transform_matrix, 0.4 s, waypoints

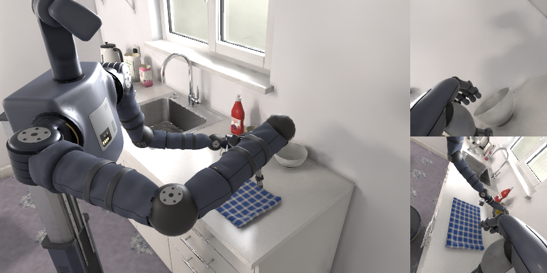R 539 -6 1223, 0 0 -100, -34 94 0, 96, tips 15 -13 123, 21 105 125, 4 106 126, -13 107 122, -28 104 102. L 608 443 1001, 75 16 -65, -63 -13 -76, 59, tips 15 -10 124, 21 -83 125, 4 -84 125, -13 -85 122, -28 -86 109. Camera 498 -744 1789, -11 85 -52, 99 11 -3
right matrix: -0.939 -0.344 0.003 0.539 -0.344 0.939 0.002 -0.006 -0.004 0.000 -1.000 1.223; gripper: 0.096; thumb: 0.015 -0.013 0.123; index: 0.021 0.105 0.125; middle: 0.004 0.106 0.126; ring: -0.013 0.107 0.122; little: -0.028 0.104 0.102
left matrix: 0.204 -0.633 0.747 0.608 -0.979 -0.132 0.156 0.443 0.000 -0.763 -0.646 1.001; gripper: 0.059; thumb: 0.015 -0.010 0.124; index: 0.021 -0.083 0.125; middle: 0.004 -0.084 0.125; ring: -0.013 -0.085 0.122; little: -0.028 -0.086 0.109

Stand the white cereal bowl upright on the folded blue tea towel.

right matrix: -0.939 -0.344 0.003 0.539 -0.344 0.939 0.001 -0.006 -0.003 0.000 -1.000 1.222; index: 0.021 0.106 0.124; middle: 0.004 0.106 0.125
left matrix: 0.204 -0.633 0.747 0.661 -0.979 -0.132 0.155 0.452 0.000 -0.763 -0.646 0.956; index: 0.021 -0.084 0.125; ring: -0.013 -0.084 0.122; little: -0.028 -0.087 0.109
